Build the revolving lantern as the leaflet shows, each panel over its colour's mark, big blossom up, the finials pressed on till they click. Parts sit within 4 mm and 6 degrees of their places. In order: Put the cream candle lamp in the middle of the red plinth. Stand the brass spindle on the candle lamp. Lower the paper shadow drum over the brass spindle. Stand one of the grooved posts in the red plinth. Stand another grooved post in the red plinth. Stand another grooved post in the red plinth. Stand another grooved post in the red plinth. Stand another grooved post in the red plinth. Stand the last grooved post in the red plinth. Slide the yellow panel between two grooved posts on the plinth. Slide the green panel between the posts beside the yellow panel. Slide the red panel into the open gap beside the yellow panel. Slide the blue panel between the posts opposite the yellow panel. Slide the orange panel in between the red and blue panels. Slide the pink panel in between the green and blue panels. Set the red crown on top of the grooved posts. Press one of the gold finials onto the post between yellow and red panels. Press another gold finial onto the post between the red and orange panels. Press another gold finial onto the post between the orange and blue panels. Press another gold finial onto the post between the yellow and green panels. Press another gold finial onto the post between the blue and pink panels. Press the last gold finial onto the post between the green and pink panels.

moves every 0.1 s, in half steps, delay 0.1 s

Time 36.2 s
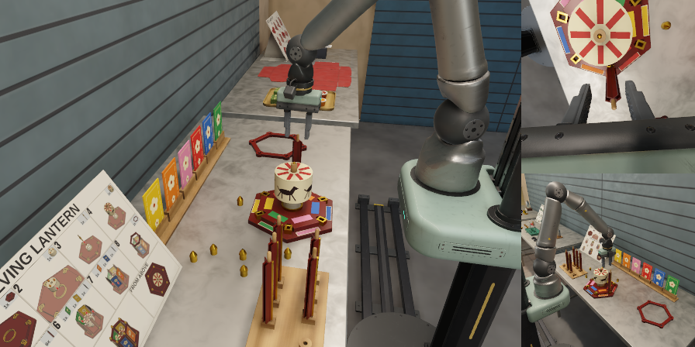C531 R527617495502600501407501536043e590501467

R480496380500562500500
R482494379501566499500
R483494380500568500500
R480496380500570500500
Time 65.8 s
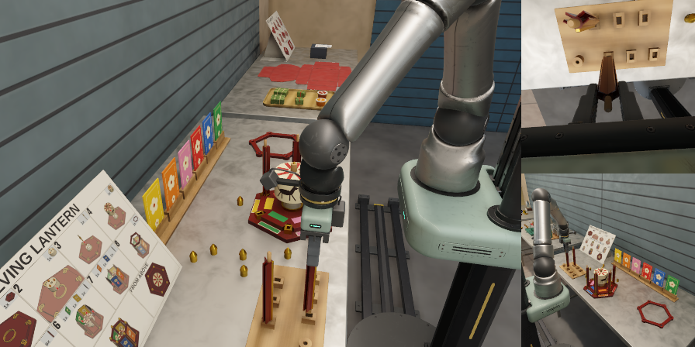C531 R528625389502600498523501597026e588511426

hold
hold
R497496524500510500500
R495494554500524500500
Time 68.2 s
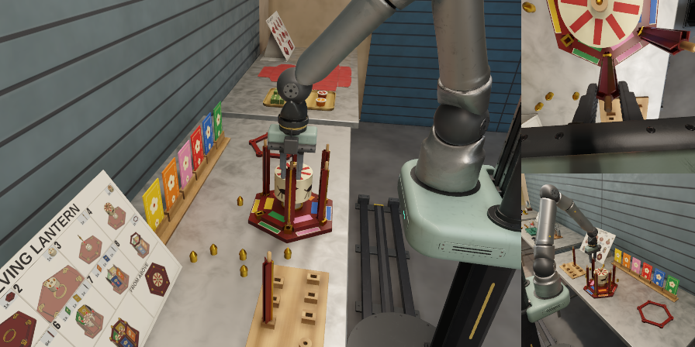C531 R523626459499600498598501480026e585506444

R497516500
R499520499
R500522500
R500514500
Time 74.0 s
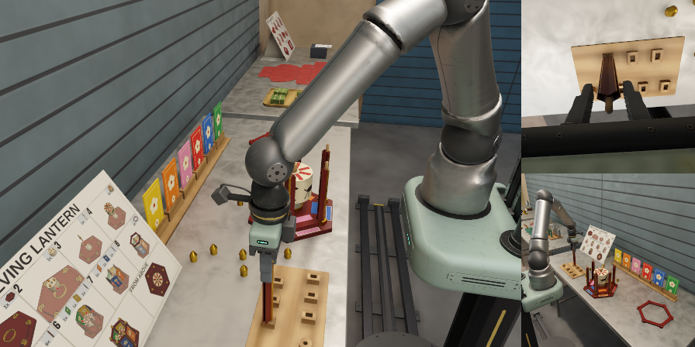C531 R508631387502600498524501597027e572515407

hold
R500498500
R497486500
R497472500
R499466501
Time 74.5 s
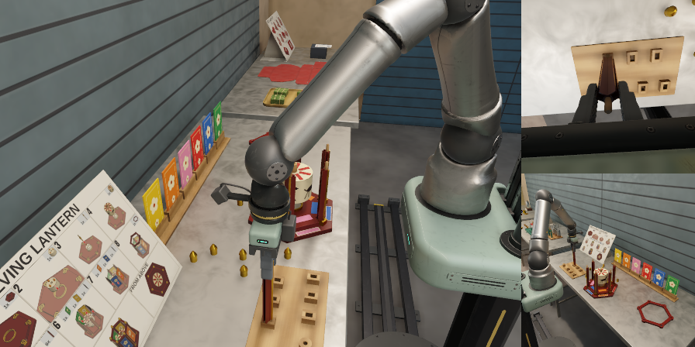C531 R507630387502600498524501597026e573515408

R501470501
R501482501
hold
hold
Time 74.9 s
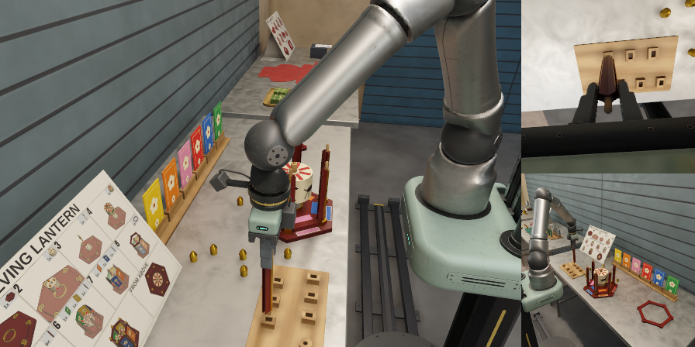C531 R507624387502600498524501597026e575513410

hold
R499496523500512500500
R496492549500526500500
R498492569500544500500
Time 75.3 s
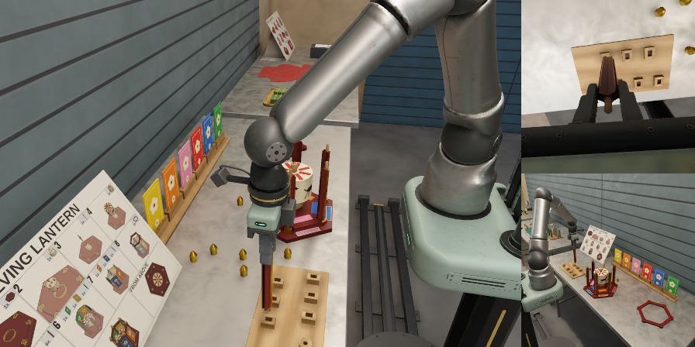C531 R507624390502600498530501595026e576512410

R500492581500558500500
R497492586500566500500
R495492586500570500500
R493494582500572500500
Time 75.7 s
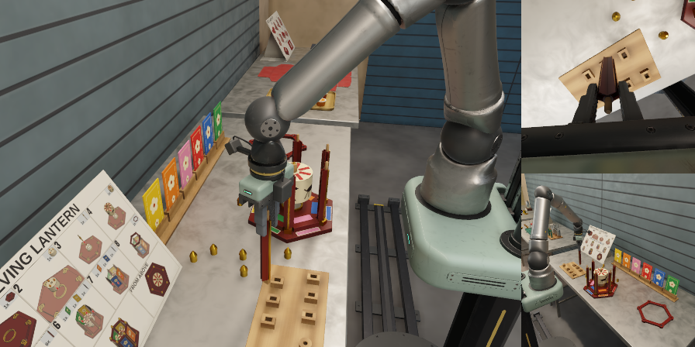C531 R507622408501600497568501573026e577509415

R495494580500572500500e500498506
R498496578500570500500
R500498571501570499500
R497496571501572499500
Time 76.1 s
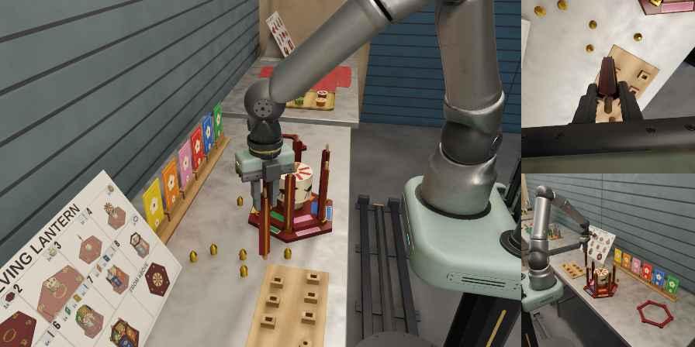C531 R507621425499600497596501526026e577509418

R494498573501572501500
R494500573501570501500
R495500575500570500500
R494500573500572500500
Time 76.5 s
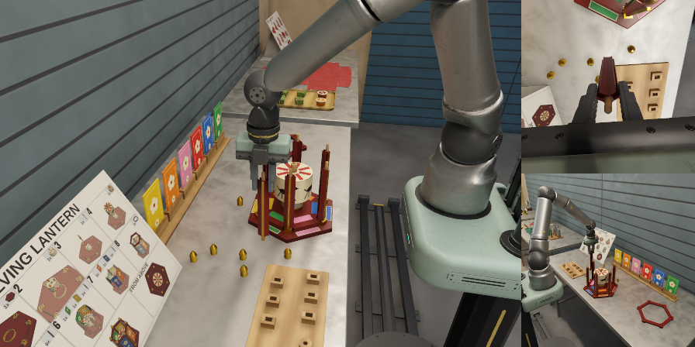C531 R506621440498600498596501472026e575509419

R494502576500572500500
R493504579500570500500
R493508582501568501500
R495512580501564501500
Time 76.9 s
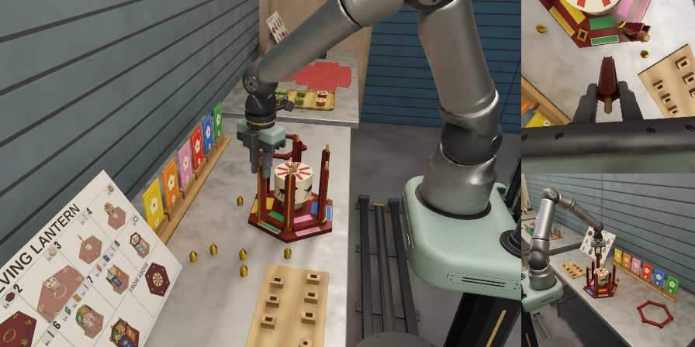C531 R504621457497600499567501426026e569512420

R496516576500556500500e456528505
R496514564500542500500
R497510544500526500500
R499506523500512500500
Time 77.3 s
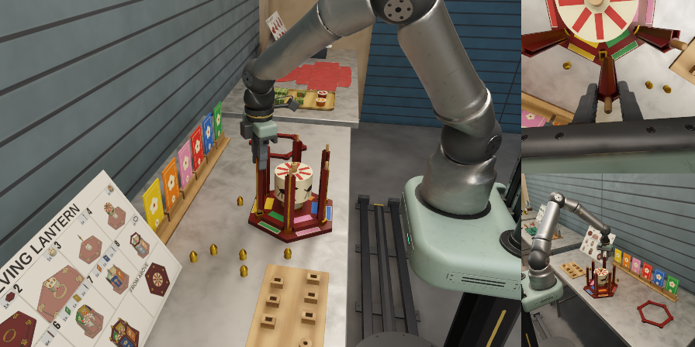C531 R503624472497600500535501406026e560518422

hold
hold
hold
R499506501501500499500
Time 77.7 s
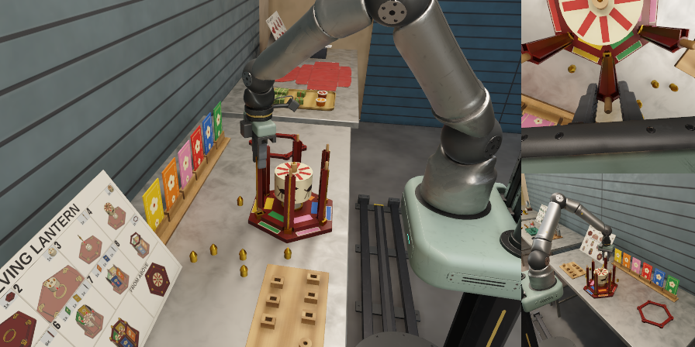C531 R503625474497600500532501405026e558519423

R500512503
R499516501
R500514500
R500518500
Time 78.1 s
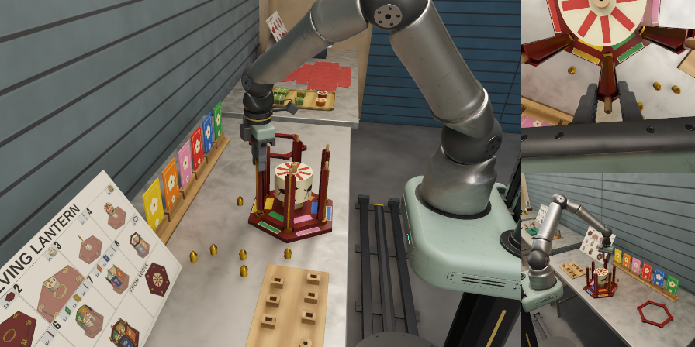C531 R503628474498600501532501405026e557520423

R500522500
R499514501501502501500
hold
hold
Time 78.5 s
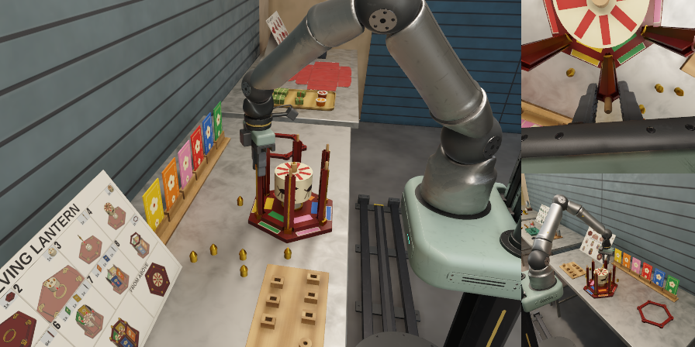C531 R503631474498600501531501405026e555522423

hold
hold
R500500500501500501515
R500500500500500500511
R500502500
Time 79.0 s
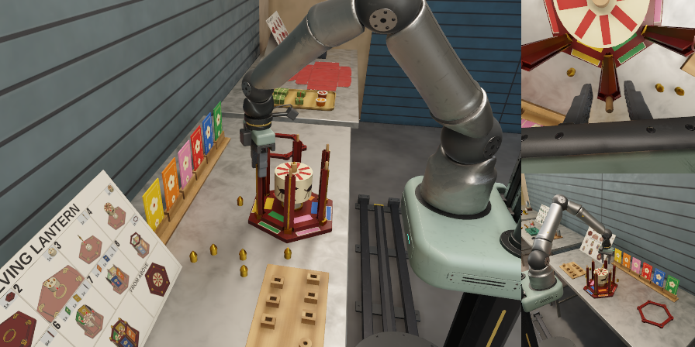C531 R503631474497600501531502405039e555522423

hold
R500490500
R500468500
R499450499
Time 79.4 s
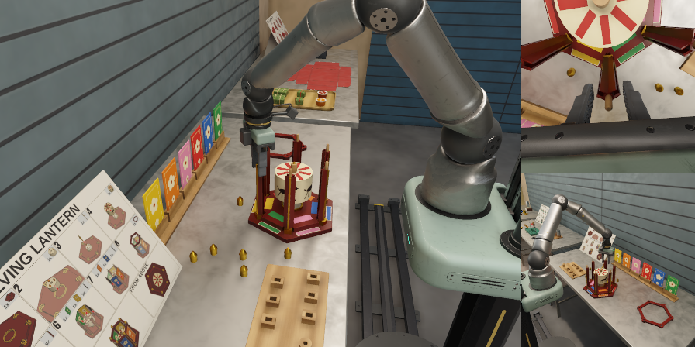C531 R503629474498600501531501405037e555521423

R499438496
R483444494500494500491
R457468488500486500500
R427492482500476500500
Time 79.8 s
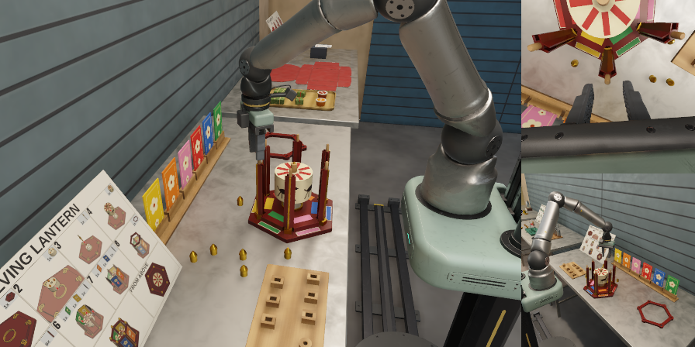C531 R500617473497600501534502406028e561517422

R408504476500464500500
R397506473500456500500
R391508472500450500500
R388508469500446500500
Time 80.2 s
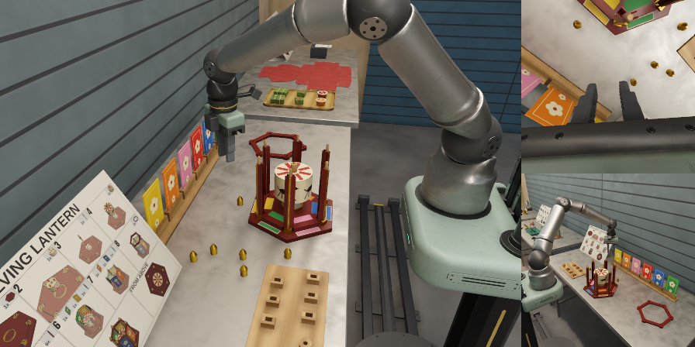C531 R479617468498600500559501419028e551525424

R388508466499446501500
R388512466499446501500
R388516472499448501500
R395522474499454501500
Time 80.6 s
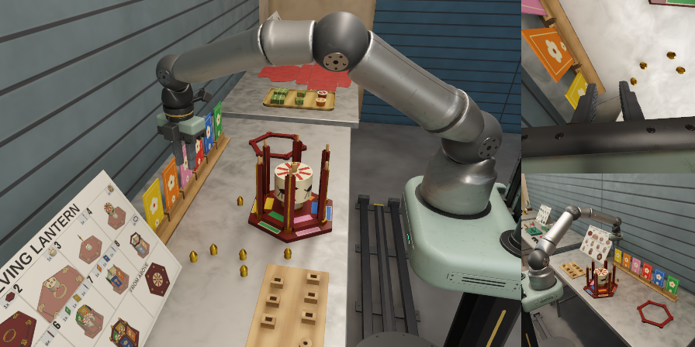C531 R455620461499600499587501450028e538539429

R408526476499462501500
R429526478500472503500
R452520486500482503500
R473512492499490501500
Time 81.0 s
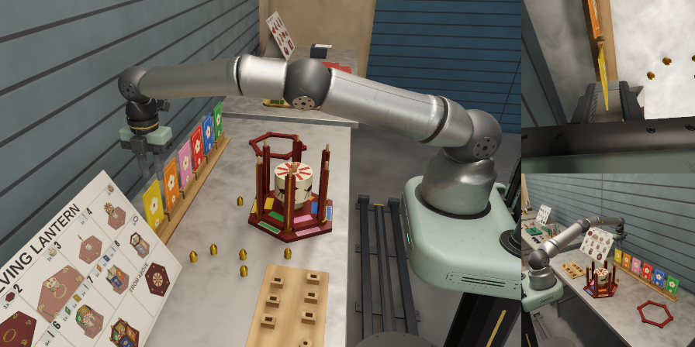C531 R438625457499600498596501474028e526561439

R489506497
hold
hold
hold
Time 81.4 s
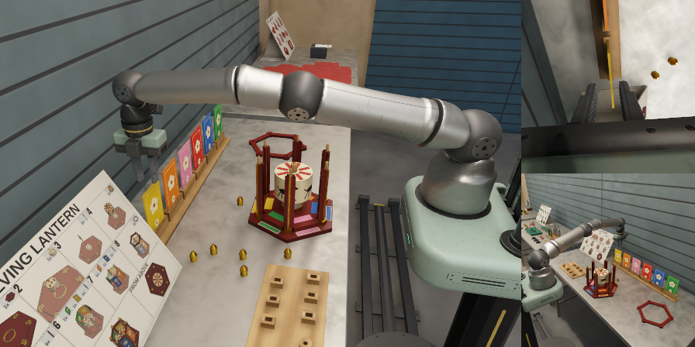C531 R435626456498600498597501476028e524569443

R503526497501500501500
R507548496501500504500
R507550496
R503538500
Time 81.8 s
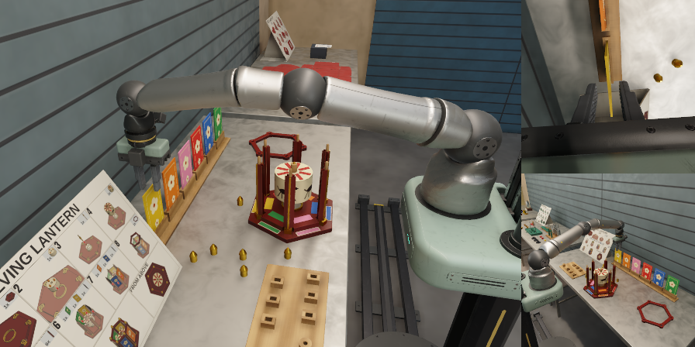C531 R436632455497600498597503476028e524566439

R500522500
hold
R500498500
R500500500500500500472
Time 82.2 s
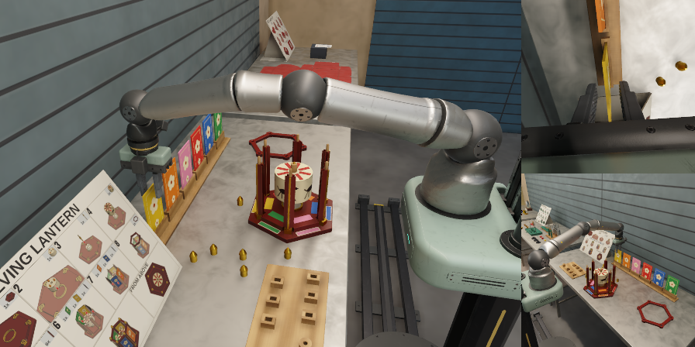C531 R436636455497600498597503476028e524567438

hold
hold
hold
R499488501
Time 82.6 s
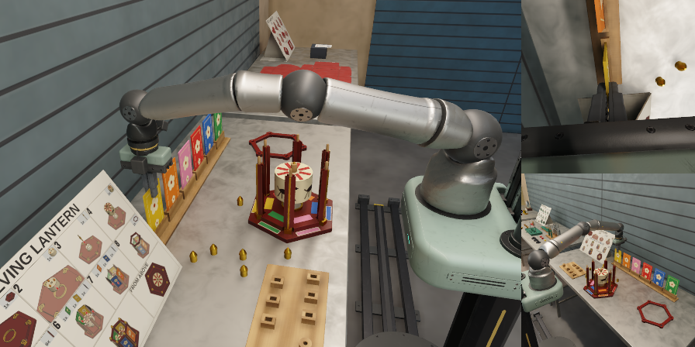C531 R437636455497600498597503476002e524567438

R500468500
R500452500
R499450499
R499462499
